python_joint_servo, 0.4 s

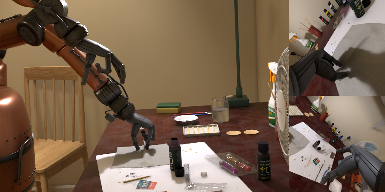R joints 10 17 -3 109 -26 15 3, 514 -297 290, 0 0 -100, 100 0 0, 81, tips 13 -11 103, 20 89 104, 5 90 105, -8 34 56. L joints -44 87 -45 85 -38 -9 80, 584 -17 14, 1 0 -100, -100 0 -1, 13, tips 13 -14 104, 14 -42 105, 5 -37 62, -9 -34 55. Torso joints 124. Camera 722 -1500 503, -8 97 -21, 99 7 -8
right.servo_j([0.183, 0.290, -0.056, 1.901, -0.449, 0.265, 0.044])
right.gripper.move(0.081)
right.move_thumb(0.013, -0.011, 0.103)
right.move_index(0.020, 0.089, 0.104)
right.move_middle(0.005, 0.090, 0.105)
right.move_ring(-0.008, 0.034, 0.056)
left.servo_j([-0.776, 1.525, -0.788, 1.476, -0.671, -0.153, 1.401])
left.gripper.move(0.013)
left.move_thumb(0.013, -0.014, 0.104)
left.move_index(0.014, -0.042, 0.105)
left.move_middle(0.005, -0.037, 0.062)
left.move_ring(-0.009, -0.034, 0.055)
torso.move(0.124)

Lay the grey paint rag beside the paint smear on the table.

right.servo_j([0.183, 0.292, -0.055, 1.898, -0.449, 0.266, 0.044])
right.move_thumb(0.013, -0.010, 0.103)
right.move_ring(-0.008, 0.034, 0.055)
left.servo_j([-0.773, 1.533, -0.788, 1.471, -0.670, -0.152, 1.402])
left.gripper.move(0.000)
left.move_thumb(0.014, -0.037, 0.099)
left.move_index(0.018, -0.023, 0.096)
left.move_middle(0.005, -0.037, 0.059)
left.move_ring(-0.009, -0.034, 0.053)
